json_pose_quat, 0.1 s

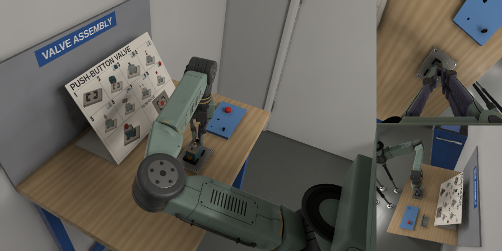R 631 -244 944, 0 0 -100, -82 -57 0, 8. Base. Camera 340 411 1628, 33 -67 -67, -88 -47 3
{"arm": {"position": [0.631, -0.244, 0.944], "rotation": [0.002, -0.885, 0.465, -0.001], "gripper": 0.008}, "base": [0.000, 0.000, 0.000]}

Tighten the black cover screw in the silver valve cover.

{"arm": {"position": [0.628, -0.245, 0.944], "rotation": [0.002, -0.734, 0.679, -0.002], "gripper": 0.000}}
